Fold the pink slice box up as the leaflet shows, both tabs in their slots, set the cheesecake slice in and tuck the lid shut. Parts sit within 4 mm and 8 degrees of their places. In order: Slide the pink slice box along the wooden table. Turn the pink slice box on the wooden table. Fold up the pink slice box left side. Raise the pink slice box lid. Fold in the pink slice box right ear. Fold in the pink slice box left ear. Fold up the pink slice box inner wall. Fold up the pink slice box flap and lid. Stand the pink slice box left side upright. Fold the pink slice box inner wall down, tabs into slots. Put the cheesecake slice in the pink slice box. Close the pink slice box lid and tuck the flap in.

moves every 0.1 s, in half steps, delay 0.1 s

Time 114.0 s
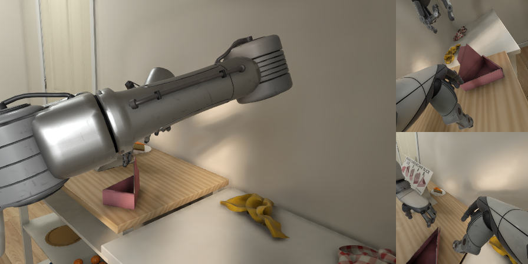C515 R468569493467592519537494593034t513516634i516586635m507547580r489543572e526507386 L423605515501600500403500524080t511498634i525402635m506403635r489403631e323572483

R520504588505506515500 L442512460t500497500
R524504597505506515500 L472506481t500497500
R524508607507506517500e459532564 L493504493498500500500
R521512614507506515500
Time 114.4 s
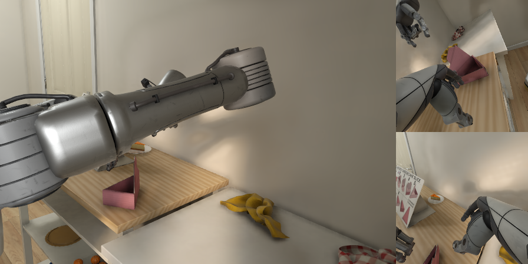C515 R472570513457587522540496591034t513516634i516586635m507547580r489543572e520513397 L415607510500600500402500522076t511495634i525403635m506403635r489403631e314574480

R517514615506506513500
R511516604506504511500
R508512566505504507500
R503504530
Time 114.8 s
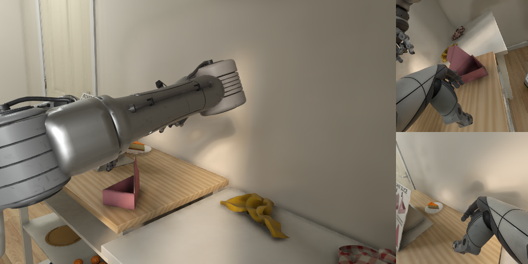C515 R475573534450583525542498591034t513516634i516585635m507547580r489543572e509519410 L415607511500600499402500522076t511495634i525403635m506403635r489403631e314574480

R503500506
R502500498502502500500
hold
hold
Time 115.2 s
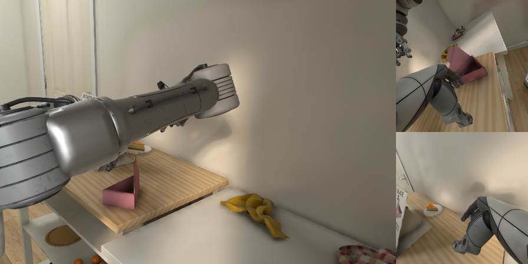C515 R475574535450583527544497590034t513516634i516585635m507547580r489543572e508520411 L415607510500600499402500522076t511495634i525403635m506403635r489403631e314574480

hold
hold
R499496492 L501496496
L501494496
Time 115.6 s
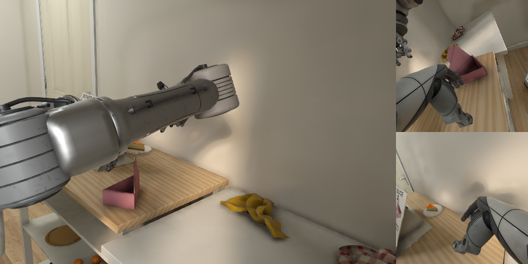C515 R475574535451583527544497590034t513516634i516585635m507547580r489543572e508520411 L415607510500600499402500522076t511495634i525403635m506403635r489403631e314574480

R499498494
hold
hold
hold
Li500499500m500502500
